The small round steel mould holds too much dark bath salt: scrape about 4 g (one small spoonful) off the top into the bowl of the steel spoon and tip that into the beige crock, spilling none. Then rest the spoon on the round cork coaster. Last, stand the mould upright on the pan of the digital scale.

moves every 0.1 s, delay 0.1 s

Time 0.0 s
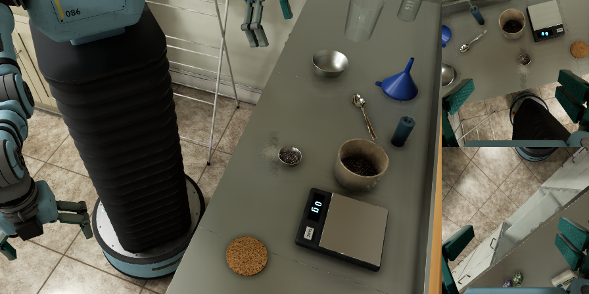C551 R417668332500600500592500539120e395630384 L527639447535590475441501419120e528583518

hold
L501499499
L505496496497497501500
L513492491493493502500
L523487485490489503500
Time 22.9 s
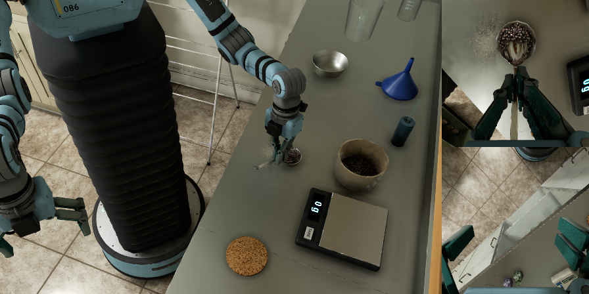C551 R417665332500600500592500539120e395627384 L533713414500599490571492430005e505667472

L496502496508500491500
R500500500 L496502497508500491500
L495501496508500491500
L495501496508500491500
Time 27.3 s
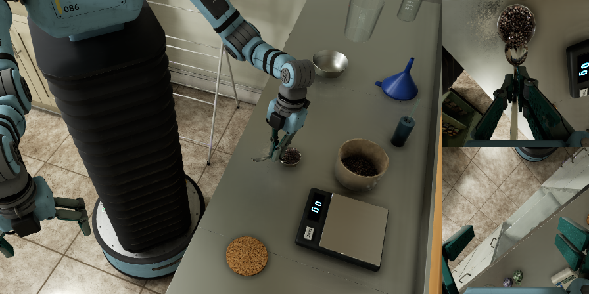C551 R417665332500600500592500539120e395627384 L531706412486597481571496429005e510664473

hold
hold
L500499501499500501500
L501498501498500502500
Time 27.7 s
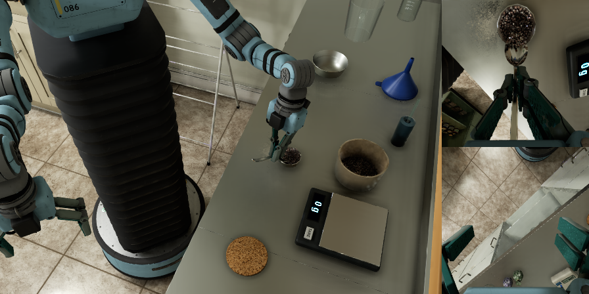C551 R417665332500600500592500539120e395627384 L531706412486597481571496429005e510664473

L502498501498500503500
L502499502498500503500
hold
hold
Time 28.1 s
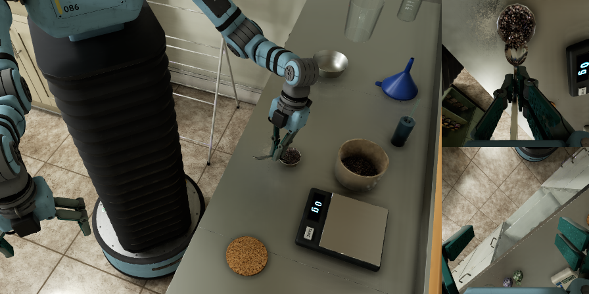C551 R417665332500600500592500539120e395627384 L531705412483596479571497429005e512662475

hold
hold
hold
L500499501499500501500
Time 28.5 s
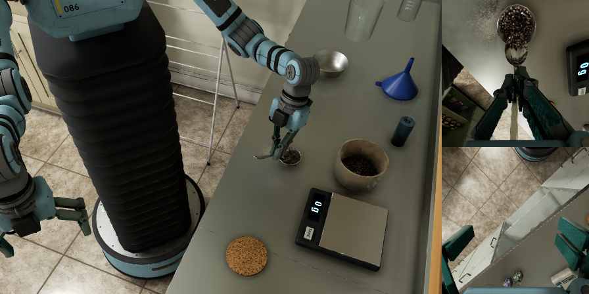C551 R417665332500600500592500539120e395627384 L531705412482596478571497429005e512662476

L501498502497500503500
L502497502496500504500
L503497503497500503500
L502498502499500502500
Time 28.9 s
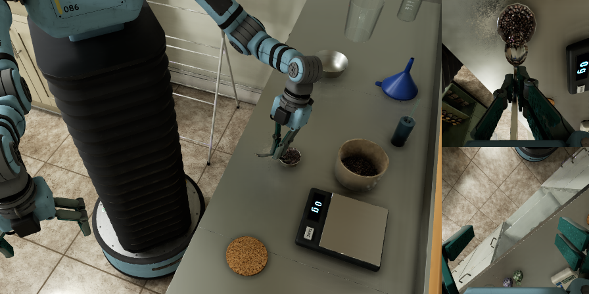C551 R417666332500600500592500539120e395627384 L532704413479595475571497429005e514662478

hold
L499500499500500500500
hold
hold
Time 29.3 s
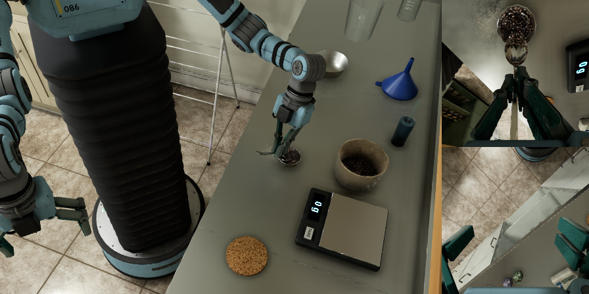C551 R417665332500600500592500539120e395627384 L532704413477594474571498429005e515661478

hold
L501499502499500501500
L502498502497500503500
L503498502497500504500
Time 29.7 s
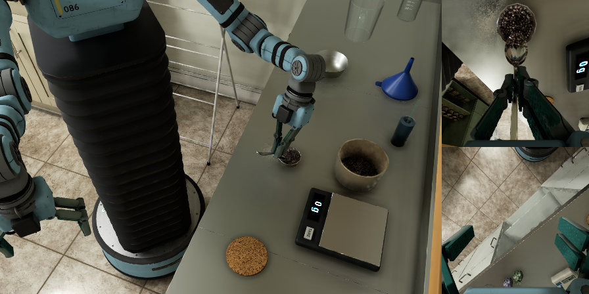C551 R417665332500600500592500539120e395627384 L532704413477594474571498430005e515661479

L503498503497500504500
L502497503497500503500
L502498502497500502500
L501499501498500502500
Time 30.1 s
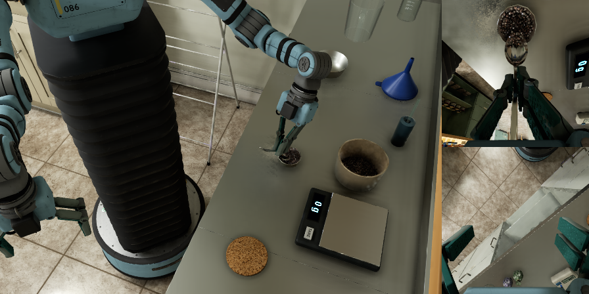C551 R417665332500600500592500539120e395627384 L533703414471591469571498430005e517659482

hold
hold
hold
hold
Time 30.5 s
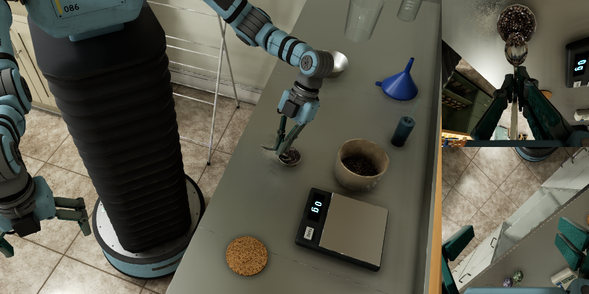C551 R417665332500600500592500539120e395627384 L534703414470590467571498430005e518659482

hold
hold
L498501499503500497500
L496502497506500493500
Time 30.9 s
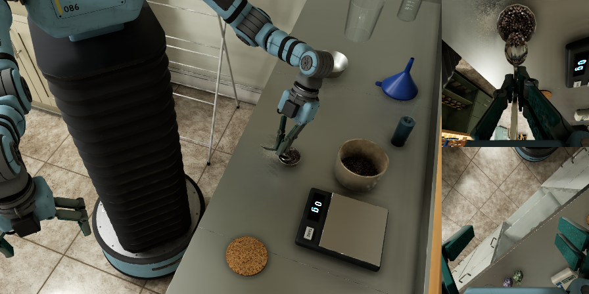C551 R417665332500600500592500539120e395627384 L534703414470590468571498430005e518659482

L494503495508500490500
L493504494510500488500
L492504493511500487500
L492504494512500487500
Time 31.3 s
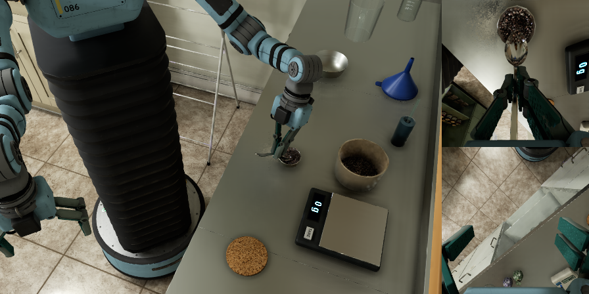C551 R417665332500600500592500539120e395627384 L532705412483596478571497429005e513662476

L494504495512500487500
L495504496512500487500
L496505496511500487500
L496506497511500486500
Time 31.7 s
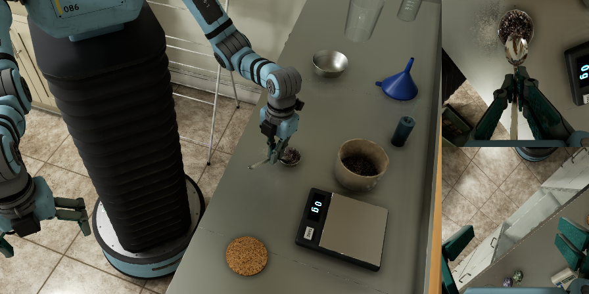C551 R417665332500600500592500539120e395627384 L529707410502600495570496429005e502666465

L497505498511500486500
L497505498512500486500
L497505498512500487500
L498505499511500487500
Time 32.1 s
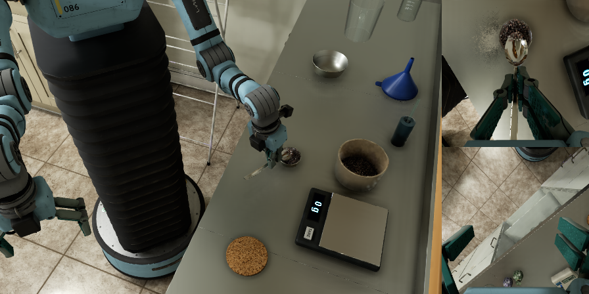C551 R417665332500600500592500539120e395627384 L528709409521597512569494428005e491667455

L500506500511500486500
L501507501511500486500
L500507501511501487500
L500506500510501488500
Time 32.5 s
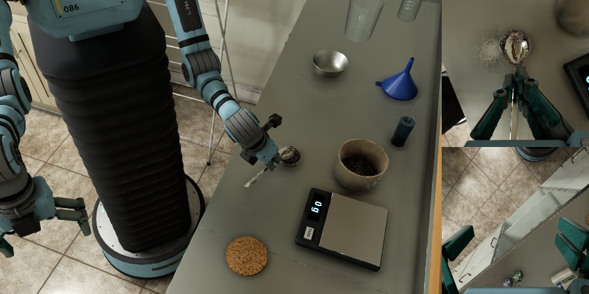C551 R417665332500600500592500539120e395627384 L528712409539587529568493427005e482665448

L500504500508501489500
L500503500506501492500
L500502500503501496500
hold
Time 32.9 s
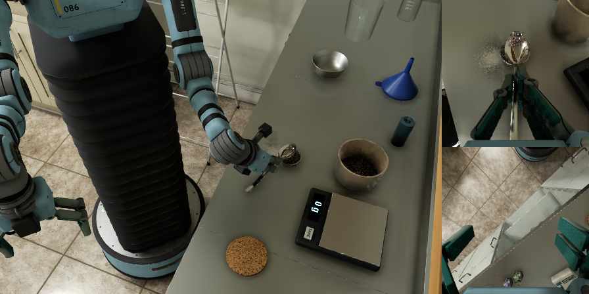C551 R417666332500600500592500539120e395627384 L528714409553575539566492426005e478662443

L500500500500500500500
hold
hold
hold
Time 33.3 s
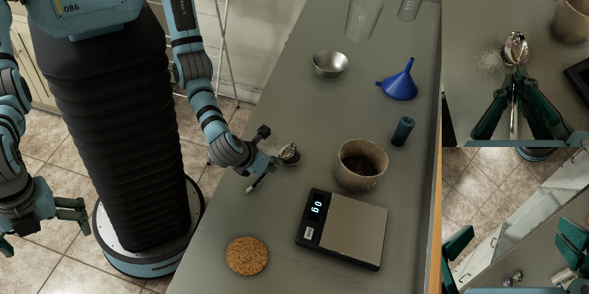C551 R417665332500600500592500539120e395627384 L528715409554574540566492425005e478662443

hold
hold
hold
L505498504498496502500
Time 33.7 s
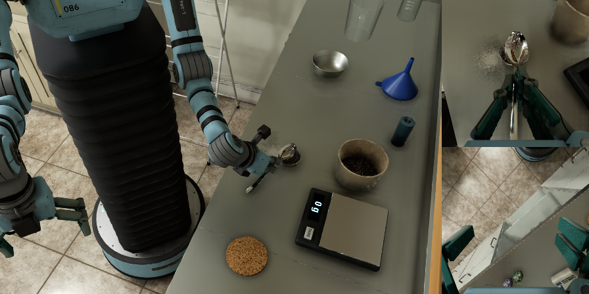C551 R417665332500600500592500539120e395627384 L528715409554574540566492425005e478662443

L510495508495491505500
L513493510493486507500
L515493511493482507500
L515493511493479506500
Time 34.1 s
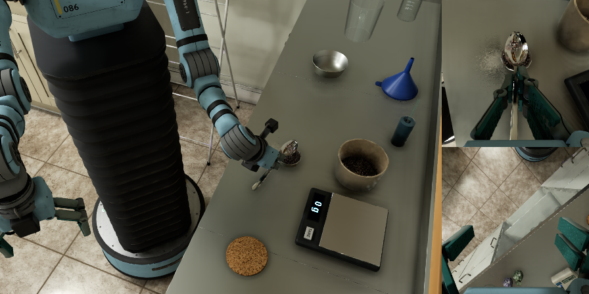C551 R417666332500600500592500539120e395627384 L532713412544580540575492435005e484662444

L513493510493476506500
L511494508493476504500
L509494507493475503500
L509494507494475502500
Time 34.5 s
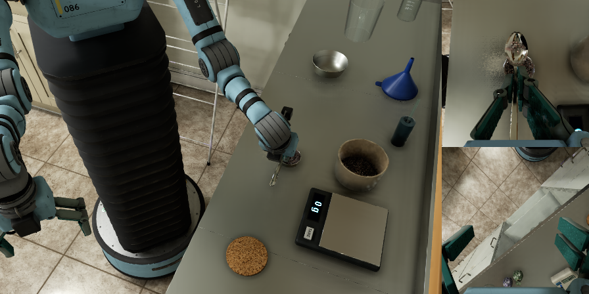C551 R417665332500600500592500539120e395627384 L537711416523588543593493465005e496656444

L508495506494475502500
L507496505494475501500
L507496505494476500500
L508496505495475499500
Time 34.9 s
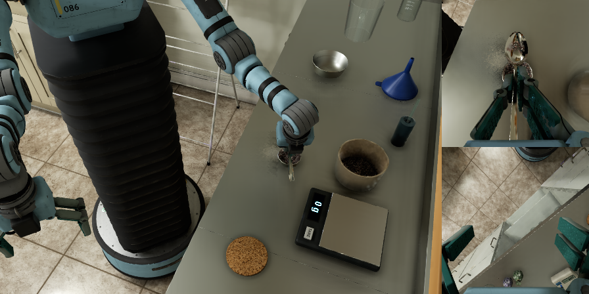C551 R417665332500600500592500539120e395627384 L541709419504592539600494504005e505650445

L507496505495475499500
L506496505495475499500
L506496505496475499500
L506496504496475498500
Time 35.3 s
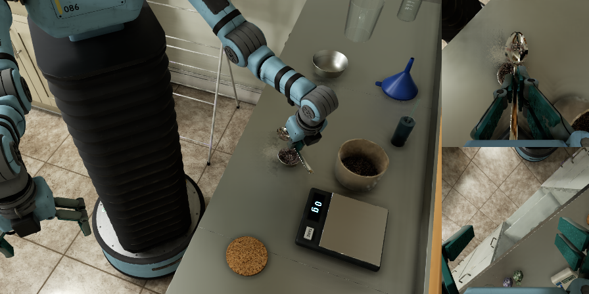C551 R417666332500600500592500539120e395627384 L544707421492595531591494542005e511648449

L506497504496475498500
L506497504496475498500
L506497504497475497500
L506497504498475497500
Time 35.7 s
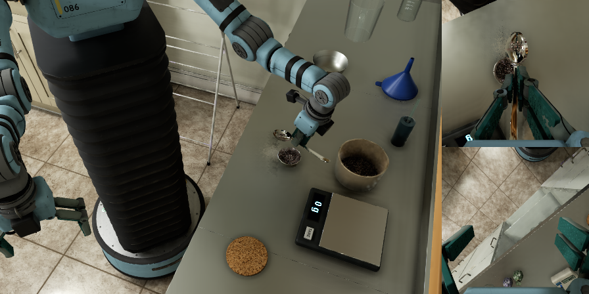C551 R417665332500600500592500539120e395627384 L547706422485597520568495574005e515648455

L506497504498474497500
L506497503498475497500
L505498504498475497500
L505497504498475497500
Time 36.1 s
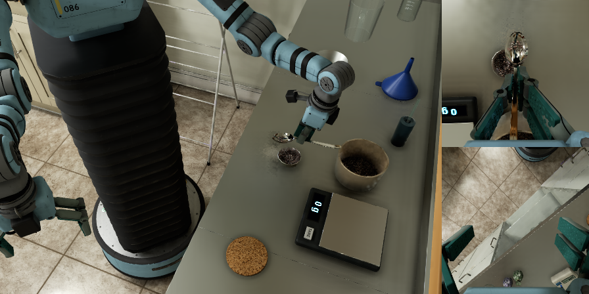C551 R417665332500600500592500539120e395627384 L550704424484598511534495594005e518650461

L505497504499475497500
L505498504500475497500
L505498503500474497500
L505498503499475497500
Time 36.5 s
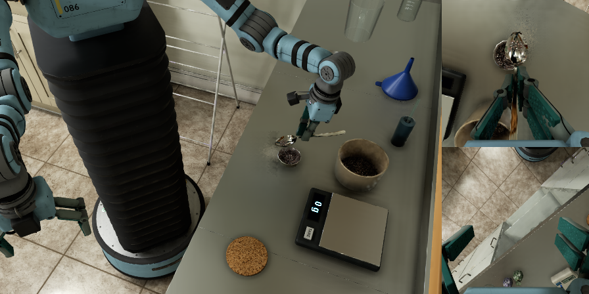C551 R417665332500600500592500539120e395627384 L552703425486599503496496600005e520652468

L504498503500478497500
L504498502500482498500
L503499502500487499500
L501499501500493499500
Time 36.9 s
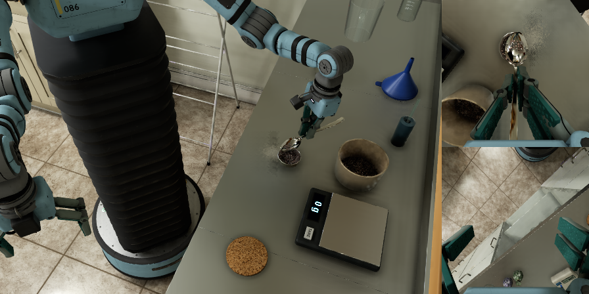C551 R417665332500600500592500539120e395627384 L554703426490600499462498593005e520653472

hold
hold
hold
hold
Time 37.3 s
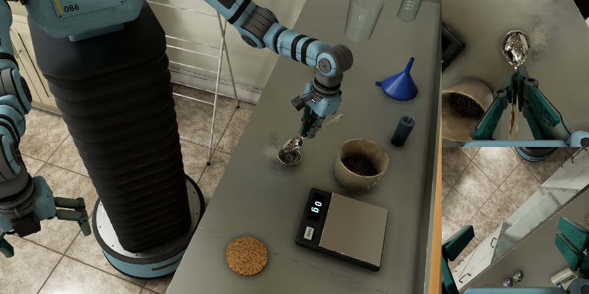C551 R417665332500600500592500539120e395627384 L554702426491600498456498590005e521653473

hold
L501499501503499496500
L502498501506498491500
L502498501509498488500
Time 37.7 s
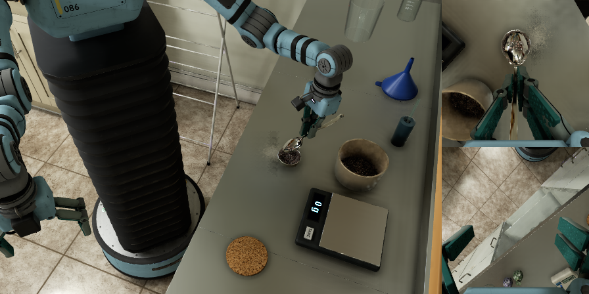C551 R417665332500600500592500539120e395627384 L555702427494600500456497590005e520653472

L502499501510498486500
L502500500509498487500
L501503500508499489500
L499508499505500493500
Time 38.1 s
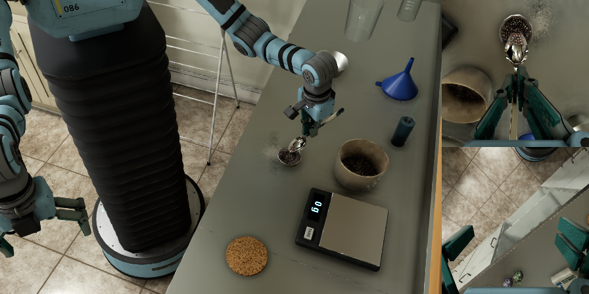C551 R417665332500600500592500539120e395627384 L556702427512598513452494588005e515657468

L497512499502500496500
L496511499
L495509499
L495508499
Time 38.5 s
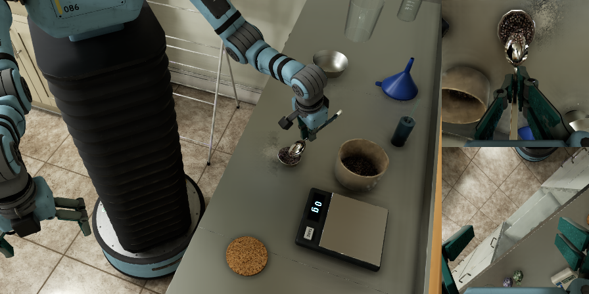C551 R417665332500600500592500539120e395627384 L555706427519596518452494587005e511660466

L496507498
L496506498499500501500
L496505498499500503500
L499505500498500505500
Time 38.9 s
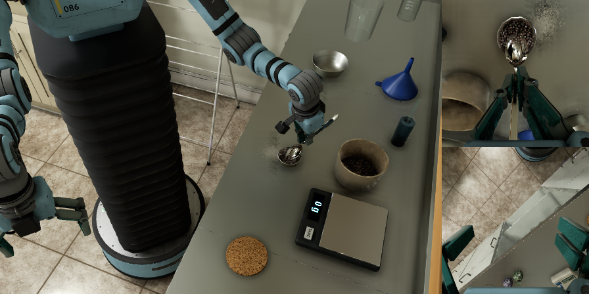C551 R417665332500600500592500539120e395627384 L553709426519597517452494587005e509661466

L501504501497500507500
L503503501495500509500
L504503502495500510500
L504502502495500510500
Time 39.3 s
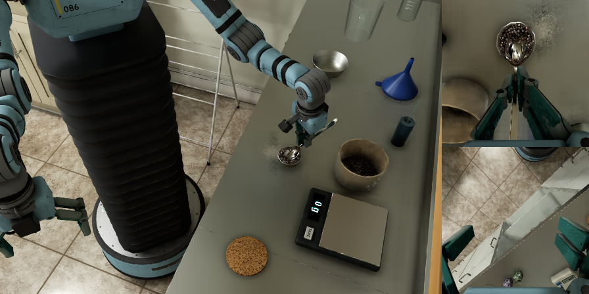C551 R417665332500600500592500539120e395627384 L553711426508599513452493588005e513659467

L505500502495500510500
L506499503495499510500
L505500503495498509500
L505500504495497510500
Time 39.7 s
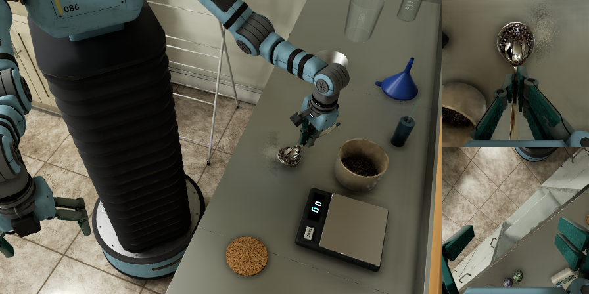C551 R417665332500600500592500539120e395627384 L555712427492600506453491588005e518653467

L505500505495495510500
L503501506494493510500
L502502508494491509500
L500502509494488508500
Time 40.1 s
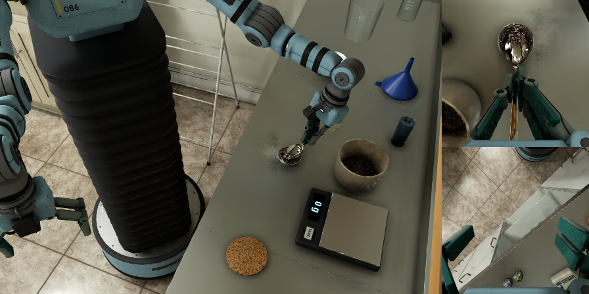C551 R417665332500600500592500539120e395627384 L557713429476597497448490585005e523646466

L498502510494486508500
L497503509494486508500
L496503509494485508500
L495502510494485508500
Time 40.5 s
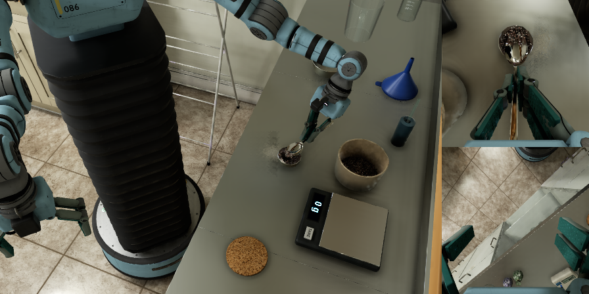C551 R417665332500600500592500539120e395627384 L557714433466592482434490574005e525646472

L494501509492485507500
L493500508491485506500
L491499507491485506500
L490498507491485507500
